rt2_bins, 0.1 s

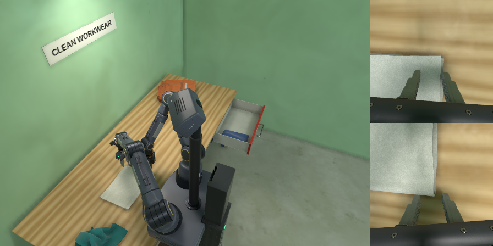R 358 -154 871, -1 14 -99, 9 -99 -14, 38. L 533 -134 871, 0 13 -99, -9 -99 -13, 38. Base. Camera -269 627 2184, 31 -67 -68, -91 -41 -1

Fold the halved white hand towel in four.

0 127 129 126 128 128 125 167 128 125 126 128 128 133 166 128 128 128
